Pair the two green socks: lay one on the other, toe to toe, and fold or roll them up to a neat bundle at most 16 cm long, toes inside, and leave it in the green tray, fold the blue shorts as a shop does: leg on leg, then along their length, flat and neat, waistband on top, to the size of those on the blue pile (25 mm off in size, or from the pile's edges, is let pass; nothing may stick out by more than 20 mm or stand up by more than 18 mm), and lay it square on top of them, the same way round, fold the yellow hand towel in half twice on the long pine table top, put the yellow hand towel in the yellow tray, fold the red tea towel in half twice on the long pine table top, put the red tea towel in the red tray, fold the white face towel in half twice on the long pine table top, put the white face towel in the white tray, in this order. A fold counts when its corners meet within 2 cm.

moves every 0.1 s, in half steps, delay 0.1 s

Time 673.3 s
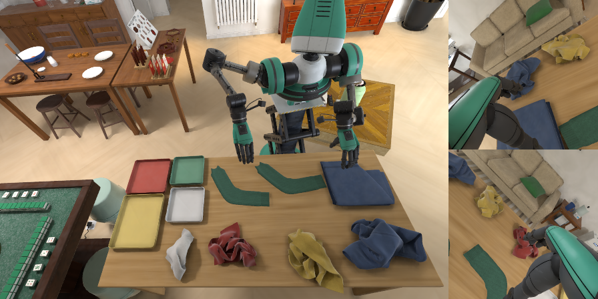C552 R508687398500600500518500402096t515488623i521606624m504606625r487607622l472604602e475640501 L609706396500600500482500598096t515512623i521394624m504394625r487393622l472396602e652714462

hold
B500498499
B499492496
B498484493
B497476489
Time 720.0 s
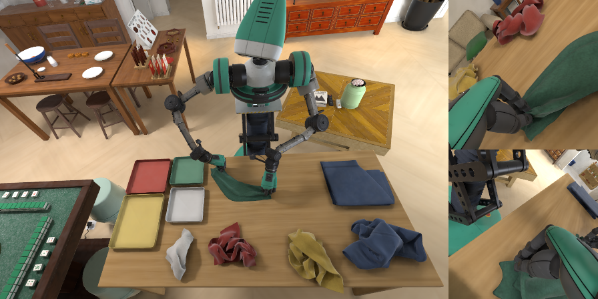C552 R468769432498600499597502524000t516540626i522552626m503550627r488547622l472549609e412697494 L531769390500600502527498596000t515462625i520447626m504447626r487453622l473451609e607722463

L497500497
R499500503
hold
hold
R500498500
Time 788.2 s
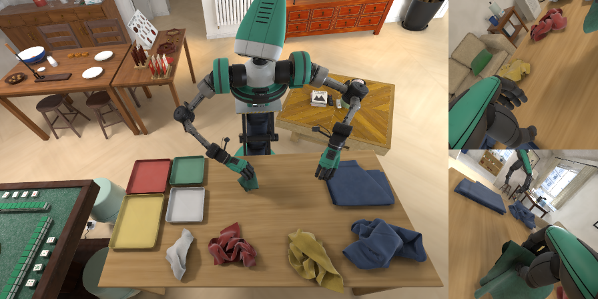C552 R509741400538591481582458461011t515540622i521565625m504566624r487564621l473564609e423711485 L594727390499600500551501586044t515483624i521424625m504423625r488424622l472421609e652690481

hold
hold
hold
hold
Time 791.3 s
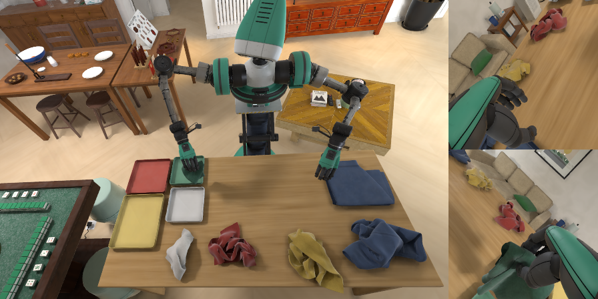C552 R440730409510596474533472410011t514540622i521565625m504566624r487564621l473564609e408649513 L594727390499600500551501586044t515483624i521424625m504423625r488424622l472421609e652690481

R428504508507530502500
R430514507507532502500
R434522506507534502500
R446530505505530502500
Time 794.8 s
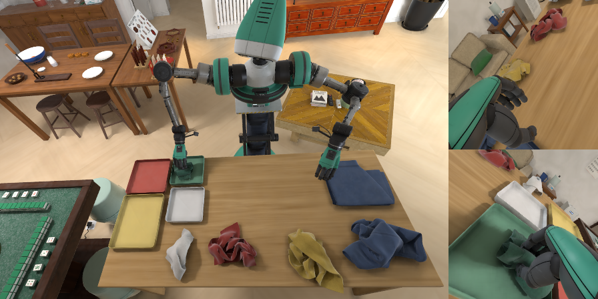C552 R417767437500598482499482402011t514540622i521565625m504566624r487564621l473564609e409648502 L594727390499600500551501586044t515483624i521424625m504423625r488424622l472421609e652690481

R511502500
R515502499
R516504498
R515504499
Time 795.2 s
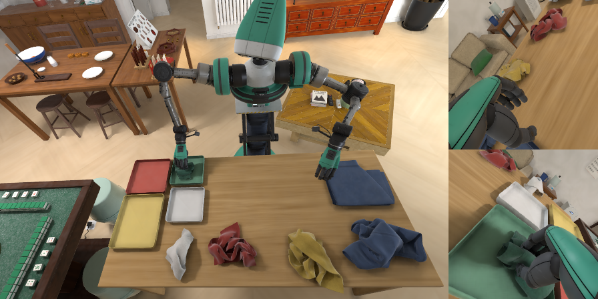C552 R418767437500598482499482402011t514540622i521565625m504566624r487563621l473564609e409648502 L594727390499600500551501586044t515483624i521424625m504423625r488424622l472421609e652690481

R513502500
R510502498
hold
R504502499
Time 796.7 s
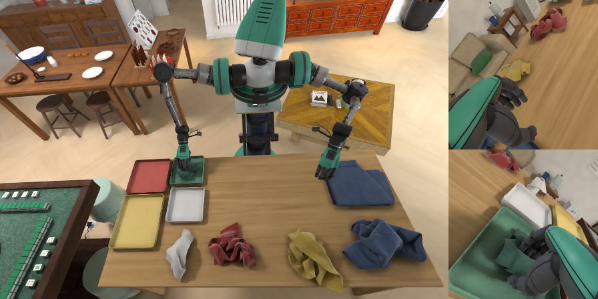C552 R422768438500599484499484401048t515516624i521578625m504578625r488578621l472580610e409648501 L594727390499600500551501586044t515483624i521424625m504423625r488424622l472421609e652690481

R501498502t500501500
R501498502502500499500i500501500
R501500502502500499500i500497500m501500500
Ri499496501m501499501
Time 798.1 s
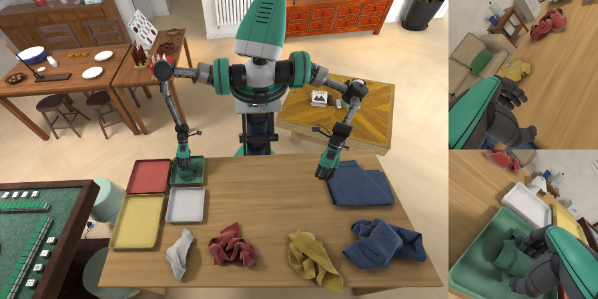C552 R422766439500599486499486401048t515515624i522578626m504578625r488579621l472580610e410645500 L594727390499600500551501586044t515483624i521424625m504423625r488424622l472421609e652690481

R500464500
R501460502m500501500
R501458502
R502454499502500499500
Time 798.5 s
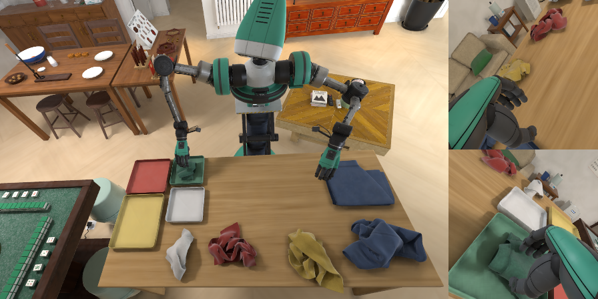C552 R421759439500599485499485401048t515515624i521578626m504578625r488579621l472580610e413638501 L594727390499600500551501586044t515483624i521424625m504423625r488424622l472421609e652690481

R503452497
R507448491504498500500
R514446486509494501500
R521444482511492500500
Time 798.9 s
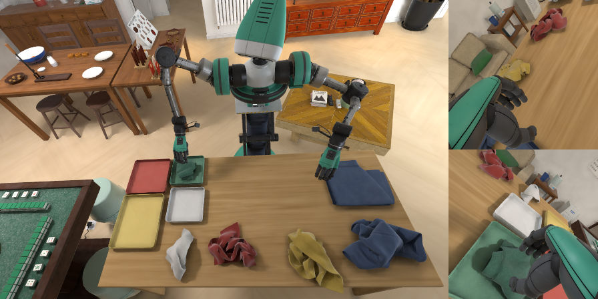C552 R422749438500599487499487401049t515515624i521578626m504579625r488579621l472580610e418628503 L594727390499600500551501586044t515483624i521424625m504423625r488424622l472421609e652690481

R525444480513492500500
R524448478513494500500
R521456482511494500500
R516468486506494500500
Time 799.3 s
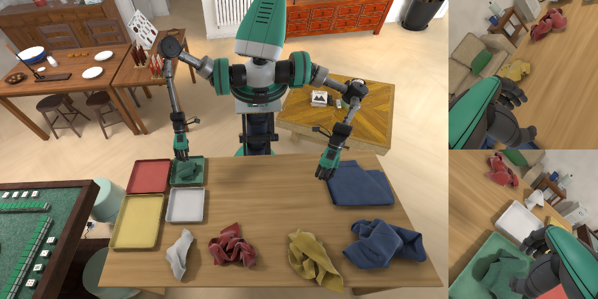C552 R427737434500600496504496400049t515515624i521578626m504579625r488579621l472580610e425620506 L594727390499600500551501586044t515483624i521424625m504423625r488424622l472421609e652690481

R511480489504496500500
hold
hold
R500498500
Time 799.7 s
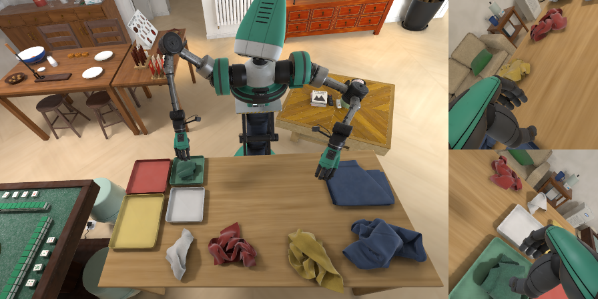C552 R429732432500600500507500400049t515515624i521578626m504579625r488579621l472580610e427618508 L594727390499600500551501586044t515483624i521424625m504423625r488424622l472421609e652690481

hold
R500500500
R500500496502498499500 L504500499500498500500
R501500487504496500500 L507500495500494500500
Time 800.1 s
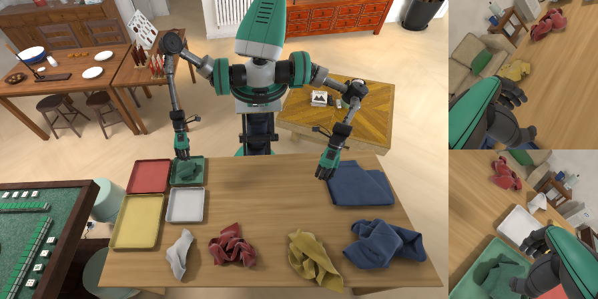C552 R429732432500600500507500400049t515515624i521578626m504579625r488579621l472580610e426618508 L594727390499600500551501586044t515483624i521424625m504423625r488424622l472421609e652690481

R505498474507494502500 L514498491498488501500
R509498462510490503500 L521498488496482501500
R512496453511488502500 L528500483496476501500
R515496448513486501500e485524461 L532500482496472501500
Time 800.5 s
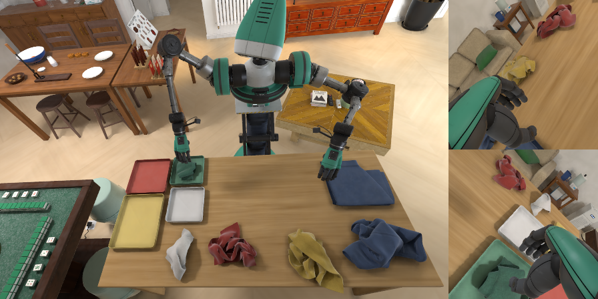C552 R430732427499600505512505401049t515515624i521578626m504579625r488579621l472580610e425620504 L596727389499600498544502590044t515483624i521424625m504423625r488424622l472421609e653690481

R516498445513486501500e488526457 L534500481496470501500
R517498449511486502500e488528457 L534500481496470500500
R518498451510486503500e490526461 L533502479496470500500
R517494453507488502500e496522461 L533498479496470500500
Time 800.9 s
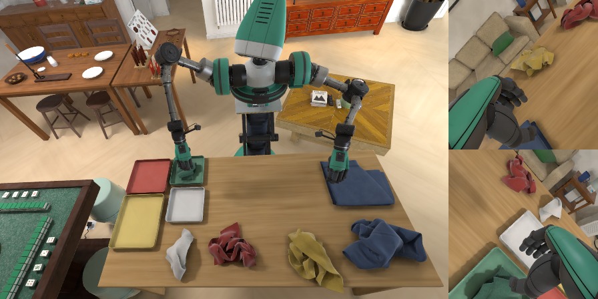C552 R433732417496599515522515404049t515515624i521578626m504579625r488579621l472580610e422626496 L603727384499600496524505597044t515483624i521424625m504423625r488424622l472421609e653690482

R519498459504490500500 L533502479496470501500
R520498463504490500500 L533500479496470500500
R521496464503490501500 L533500479496470500500
R522498468500492500500 L533500479496470500500
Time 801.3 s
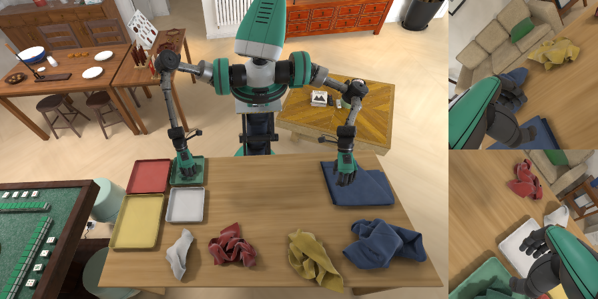C552 R437731407494598519530520407049t515515624i521578626m504579625r488579621l472580610e421630488 L610727380500600492502508600044t515483624i521424625m504423625r488424622l472421609e653691482

R531498474497494499500 L533500479496470500500
R541496478497496499500 L533498479495472498500
R553496482497496499500 L535498479497470497500
R563498485495494498500e513498478 L533500479497470499500
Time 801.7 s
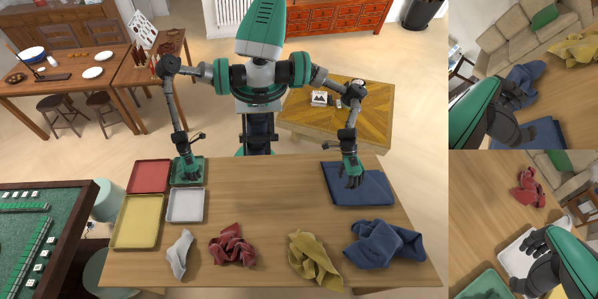C552 R444731401493598519534520408049t515515624i521578626m504579625r488579621l472580610e424632482 L618727375502599489480511597044t515483624i521424625m504423625r488424622l472421609e651692479

R574498487492494496500e511500483 L532502477497470499500
R583496493492496496500e515496482 L532500477495470498500
R588498497492496496500e522494479 L530500478497470497500
R596496498490498495500e528488477 L532498477497470497500
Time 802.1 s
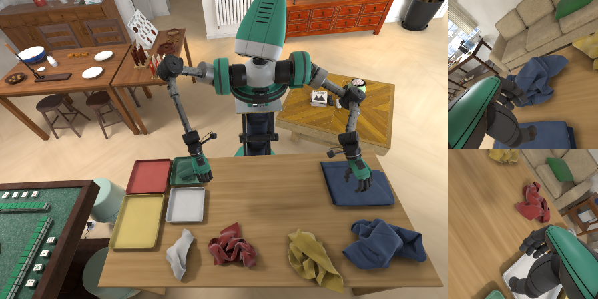C552 R459731398494599515538516409049t515515624i521578626m504579625r488579621l472580610e427631477 L625728370505599488459513590044t515483624i521424625m504423625r488424622l472421609e648694475

R601500501487498494500e538482471 L532500477497470497500
R604496504487498494500e548476469 L532498477497472497500
R597498509489498493500e537488473 L527500481497476497500
R581500510489498493500e506514481 L522500485497478497500
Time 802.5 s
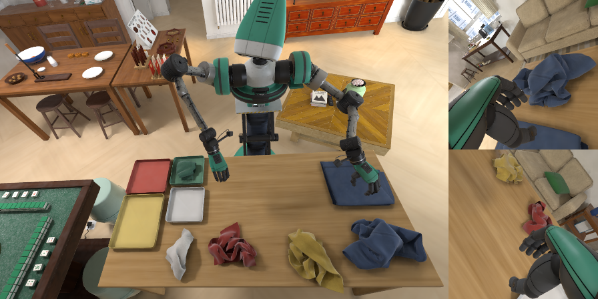C552 R480730398497600506540507409049t515515624i521578626m504579625r488579621l472580610e435627471 L632727365509599487440516579044t515483624i521424625m504423625r488424622l472421609e644696470

R555498505492500495500e485526489 L514498491497484499500
R530498501494502496500e483526494 L506496493499492498500
R513498501e489516498
hold
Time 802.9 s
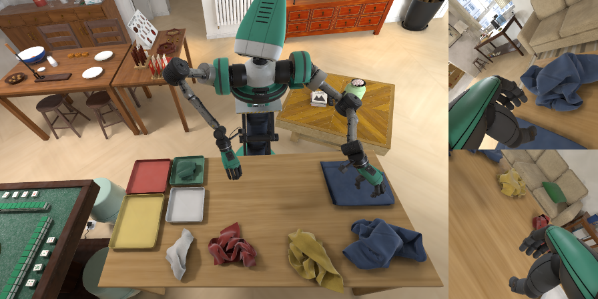C552 R493730399500600501541501409049t515515624i521578626m504579625r488579621l472580610e435630468 L635727362512598487432517571044t515483624i521424625m504423625r488424622l472421609e641696467

L503500501
hold
L500500500t500503500i500497500m500497500r500497500l501497500
L499504498
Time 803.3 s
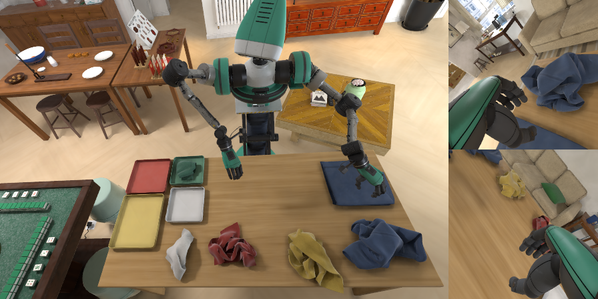C552 R494730399500600500541500409049t515515624i521578626m504579625r488579621l472580610e434631468 L636727362512598487432518571044t515483624i521424625m504423625r488424622l472421609e641696466

L502510493497504499500
L504522488494508496500l500499500
L506532481492512495500
L507544474489516493500
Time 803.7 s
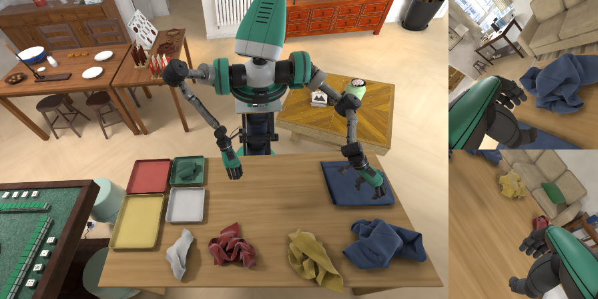C552 R494730399500600500541500409049t515515624i521578626m504579625r488579621l472580610e434631468 L636730361514598485434520573050t515485624i521421625m504421625r488421622l473419609e641697467

L510550469488518492500
L510556469488518492500
L510554469486520492500
L510556469486520492500
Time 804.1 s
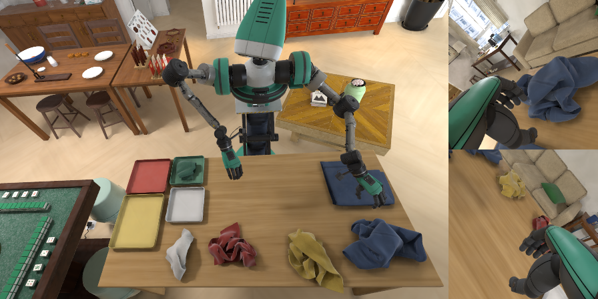C552 R494730399500600500541500409049t515515624i521578626m504579625r488579621l472580610e434631468 L638740354516596476445529578050t515485624i521421625m504420625r488421622l473418609e640700468

L508554469486520492500
L507548474489518493500e490510495
L507536478489514493500
L505524485492510496500
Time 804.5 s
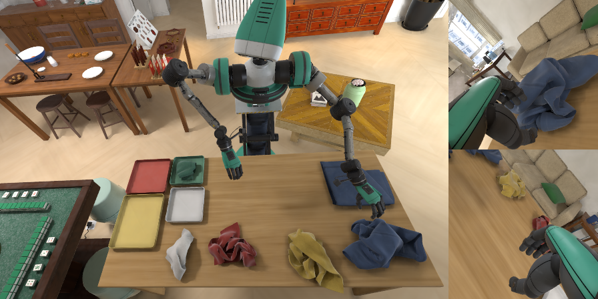C552 R494730399500600500541500409049t515515624i521578626m504579625r488579621l472580610e434631468 L640751347517592466458538582050t515486624i521421625m504420625r488421622l473418609e637704467

L504518492495506498500
L503506497
hold
hold
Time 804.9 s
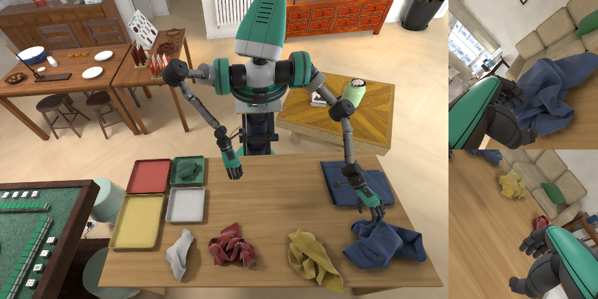C552 R494730399500600500541500409049t515515624i521578626m504579625r488579621l472580610e434631468 L641755345517591461463542583050t515486624i521421625m504420625r488421622l473418609e636705467

hold
L500502500
L501506497
L501514497
L500520496
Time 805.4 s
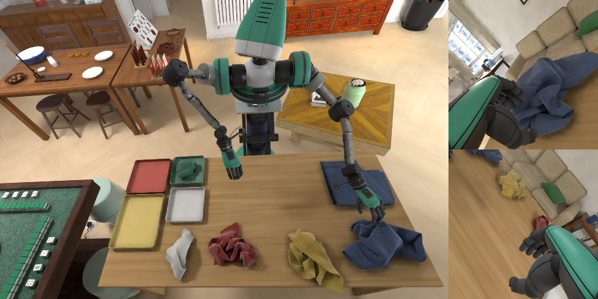C552 R494730399500600500541500409049t515515624i521578626m504579625r488579621l472580610e434631468 L641756345518591461463543583050t515486624i521421625m504420625r488421622l473418609e635705466

L501528497
L500532496
L500534496
L502532495
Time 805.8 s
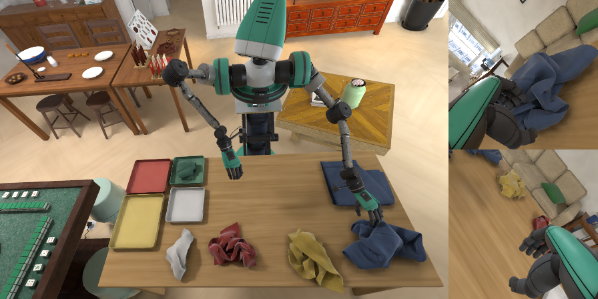C552 R494730399500600500541500409049t515515624i521578626m504579625r488579621l472580610e434631468 L641762344517591461463542583050t515486624i521421625m504420625r488421622l473418609e632707465

L500528496
L501524497
L502516499
L502510499
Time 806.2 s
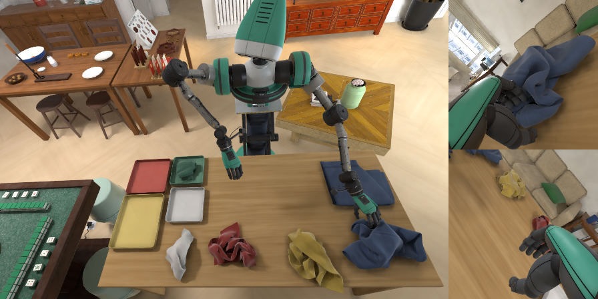C552 R494730399500600500541500409049t515515624i521578626m504579625r488579621l472580610e434631468 L641768343518591461463542583050t515486624i521421625m504420625r488421622l473418609e628709463

hold
hold
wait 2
Lt500495500i500505500m500504500r500505500l500504500
L502506499
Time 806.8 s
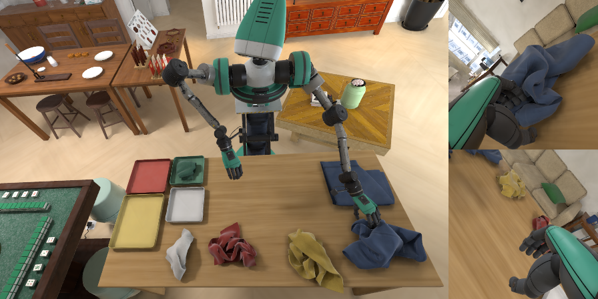C552 R494730399500600500541500409049t515515624i521578626m504579625r488579621l472580610e434631468 L641769343517591461463542583049t515485624i521421625m504421625r488421622l473418609e628710463

Li500505500m500504500r500505500
Lt500497500i500505500m500504500r500506500l500504500
R500500500 L500502500t500497500i500505500m500504500r500506500l500504500
Lm500504500r500506500l500504500
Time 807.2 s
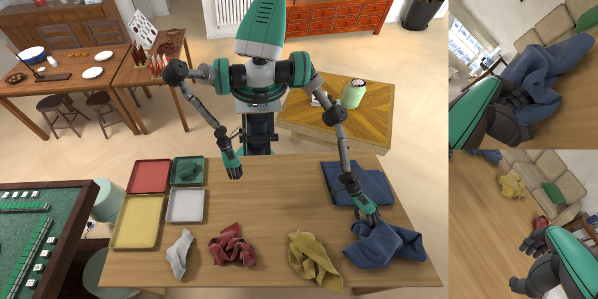C552 R494730399500600500541500409049t515515624i521578626m504579625r488579621l472580610e434631468 L641769343517591461463542583038t515479624i521427625m504426625r488428622l473424609e627710462

Lt500497500i500505500m500504500r500506500l500504500
Li500505500m500504500r500506500l500504500
L500502500t500497500i500505500m500504500r500506500l500504500
Li500505500m500504500r500506500l500505500
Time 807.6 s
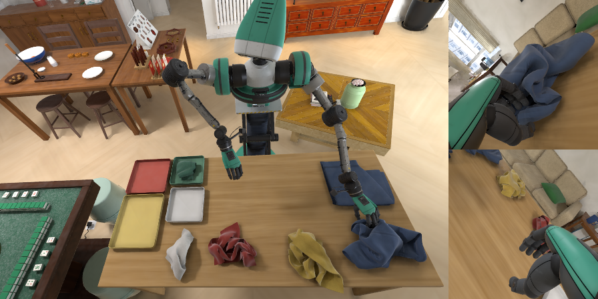C552 R494730399500600500541500409049t515515624i521578626m504579625r488579621l472580610e434631468 L641770342517591461463543583030t515476624i521433625m504431625r488435622l472429609e627710462

L500502500t500497500i500505500m500504500r500506500l500505500
Lt500497501i500505500m500504501r500506499l500505500
L500502500t500497501i500506500m500504501r500506499l500506500
L500504500t500497500i500506500m500505500r500506500l500506500
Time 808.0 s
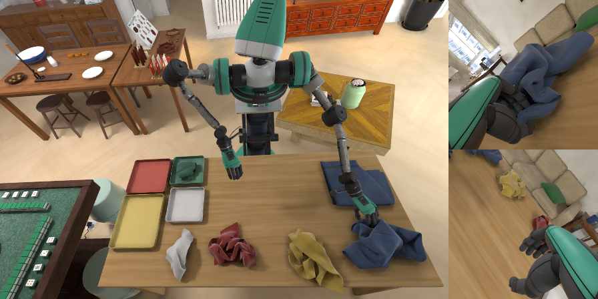C552 R494730399500600500541500409049t515515624i521578626m504579625r488579621l472580610e434631468 L641770343518590461463543583021t515473624i521438626m504435626r488442622l472435609e627710462

Lt500495500i500506500m500506500r500505500l500506500
Lt500495500i500507500m500506500r500505500l500506500
Li500507499m500506499r500506500l500506500
L500502500t500495500i500508499m500507499r500505500l500506500
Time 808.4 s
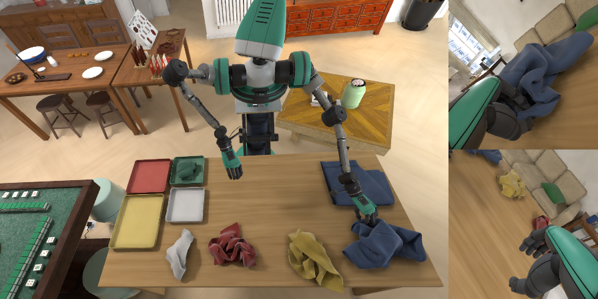C552 R494730399500600500541500409049t515515624i521578626m504579625r488579621l472580610e434631468 L641770343518590461463543583011t515468625i521444626m504441626r487449622l472442610e627710462

Lt500494499i500508498m500506499l500506500
Lt500493500m500505500l501506500
Lt500493500m500506500
Lt501498499i500502499m500506499
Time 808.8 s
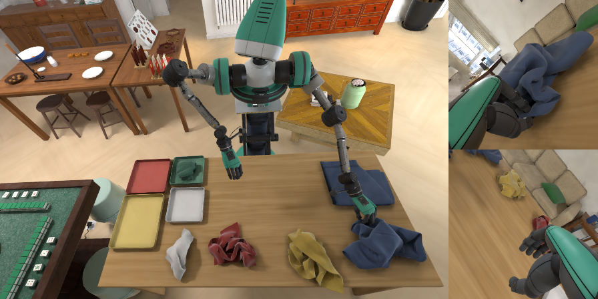C552 R494730399500600500541500409049t515515624i521578626m504579625r488579621l472580610e434631468 L641770343518590461463543583004t514466625i522449626m504446626r487453622l472449610e626710462

Lt501498499m500507499
Lt502481494i499509497m501505497
Lt503468488i498516494m501507496
Lt505459480i497521490m501510493
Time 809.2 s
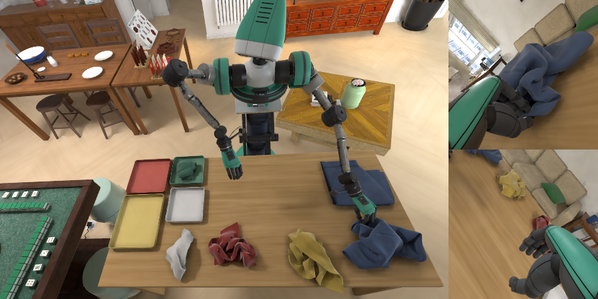C552 R494730399500600500541500409049t515515624i521578626m504579625r488579621l472580610e434631468 L641770343518590461463543583001t515465625i522449626m504449626r487453622l473451610e627710462

L500498500t505460480
L500490500i493519491
L501478502500502500500i496521490
L499466503
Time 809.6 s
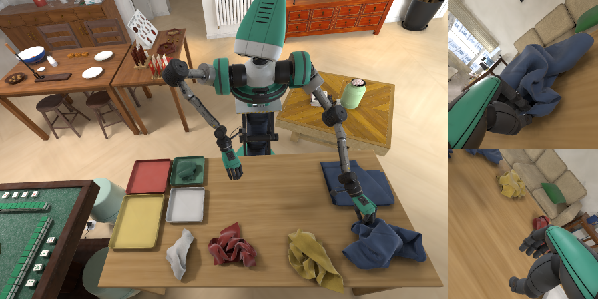C552 R494730399500600500541500409049t515515624i521578626m504579625r488579621l472580610e434631468 L641769343517591461463543583000t514462625i522448626m503449626r487453622l473451610e627710462

L497454503500502500500i497523489
L495446504500502500500
L495444504500504500500e532474512
L496444506
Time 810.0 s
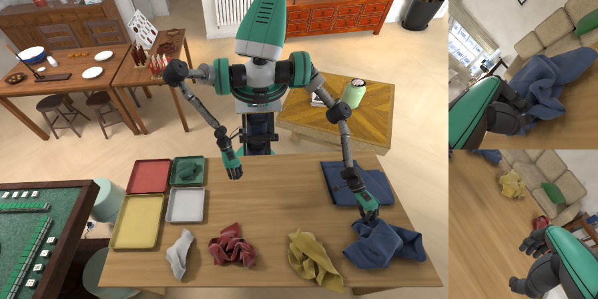C552 R494730399500600500541500409049t515515624i521578626m504579625r488579621l472580610e434631468 L640759343517590461465543583000t513462625i521448626m503449626r487453622l473451610e632707465

L498442505500502500500
L497444503500504500500
L497450503
L497460503501502502500
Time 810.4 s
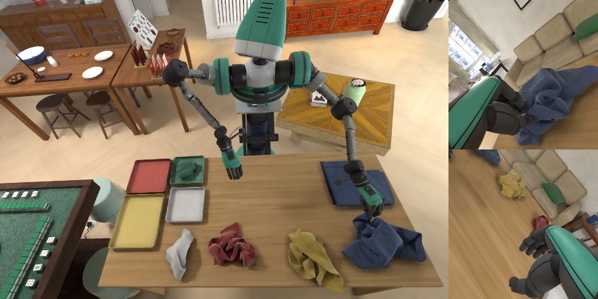C552 R494730399500600500541500409049t515515624i521578626m504579625r488579621l472580610e434631468 L640748344516590460467543584000t513462625i521448626m503449626r487453622l473451610e638703467

L498472501
L498482501
hold
hold
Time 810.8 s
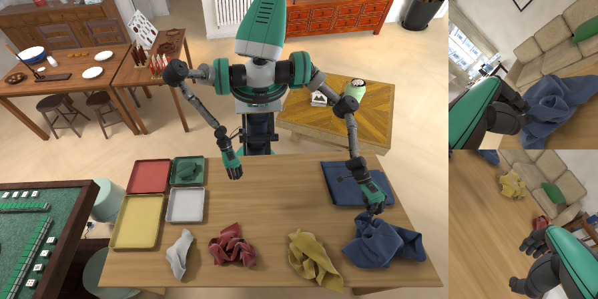C552 R494730399500600500541500409049t515515624i521578626m504579625r488579621l472580610e434631468 L639742344515591460467542584000t513462625i521448626m503449626r487453622l473451610e640700468

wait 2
L500490500499502498500
L498480501497502499500
L498462501495500498500
L497446499492500496500
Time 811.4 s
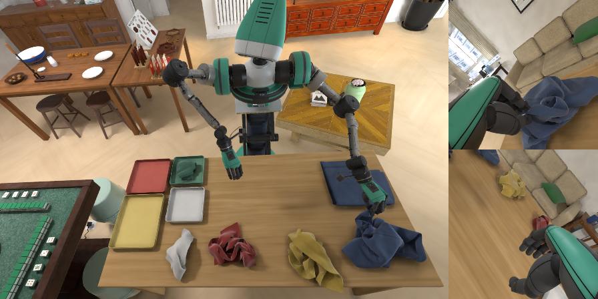C552 R494730399500600500541500409049t515515624i521578626m504579625r488579621l472580610e434631468 L639741344516590460468543584000t513462625i521448626m503449626r487453622l473451610e640700468

L497428499490500495500
L497418499488500496500e515476505
L495414498488502496500e515474505
L493412498488502496500e512478504
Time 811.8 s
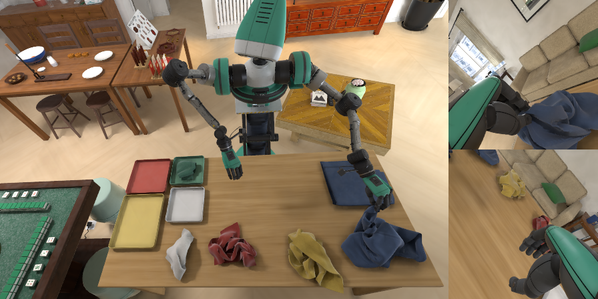C552 R494730399500600500541500409049t515515624i521578626m504579625r488579621l472580610e434631468 L639727344518587453469550581000t513462625i521448626m503449626r487453622l473451610e643697469

L494410500487502494500e511482502
L494410500487502494500e510480503
L494410500485502495500e509480501
L492408501486502497500
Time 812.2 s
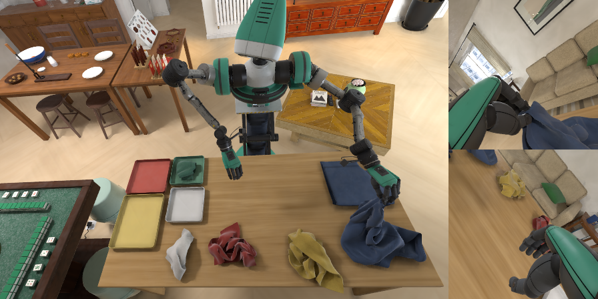C552 R494730399500600500541500409049t515515624i521578626m504579625r488579621l472580610e434631468 L638708343521581445473559576000t513462625i521448626m503449626r487453622l473451610e645692470

L493412503486502497500
L494410500485502495500
L491410499485502495500
L490410502485502495500
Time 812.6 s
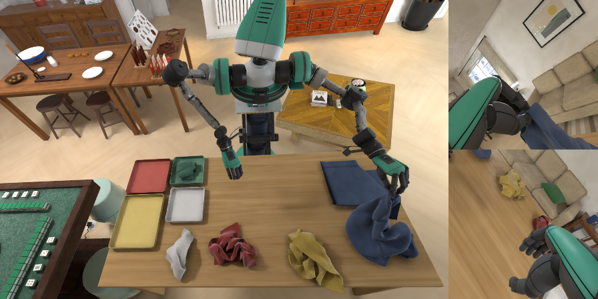C552 R494730399500600500541500409049t515515624i521578626m504579625r488579621l472580610e434631468 L636689343522574437475567570000t513462625i521448626m503449626r487453622l473451610e647689470

L491408503483502496500
L493408503483502494500e500480494
L493408503483502494500e499478492
L491408505483502494500e498480490
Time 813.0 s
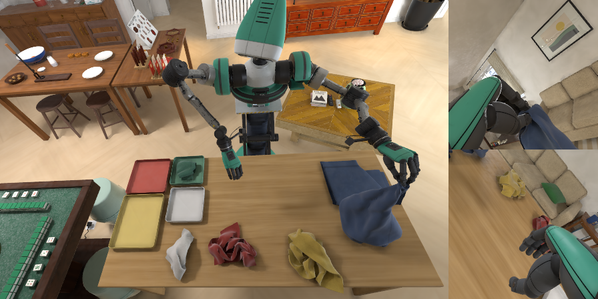C552 R494730399500600500541500409049t515515624i521578626m504579625r488579621l472580610e434631468 L634669343524566428479575562000t513462625i521448626m503449626r487453622l473451610e646685468

L489408504483502494500e496484489
L489408504483504494500e493482488
L488408507482504496500e493482488
L484408508482504496500e493482486
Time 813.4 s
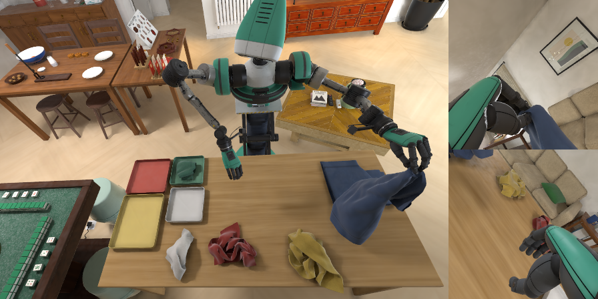C552 R494730399500600500541500409049t515515624i521578626m504579625r488579621l472580610e434631468 L632650343525555421484583553000t514462625i521448626m503449626r487453622l473451610e645681466

L484412508483504494500e490484485
L484412508483504494500e491482486
L482416509483504496500e491480486
L481422511483504496500
